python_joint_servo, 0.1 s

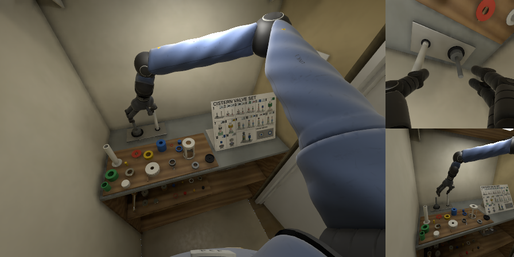R joints 102 17 -106 101 -57 -13 58, 834 145 1014, 39 28 -88, -44 90 9, 87, tips 0 -56 177, 15 54 178, -15 54 178. Torso joints 727. Camera 139 -19 1546, 70 -14 -70, -19 -98 0
arm.servo_j([1.777, 0.289, -1.844, 1.755, -0.990, -0.220, 1.017])
arm.gripper.move(0.087)
arm.move_thumb(0.000, -0.056, 0.177)
arm.move_index(0.015, 0.054, 0.178)
arm.move_middle(-0.015, 0.054, 0.178)
torso.move(0.727)

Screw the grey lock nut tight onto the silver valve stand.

arm.servo_j([1.801, 0.370, -1.848, 1.876, -1.011, -0.242, 1.077])
arm.move_middle(-0.015, 0.053, 0.178)
torso.move(0.728)
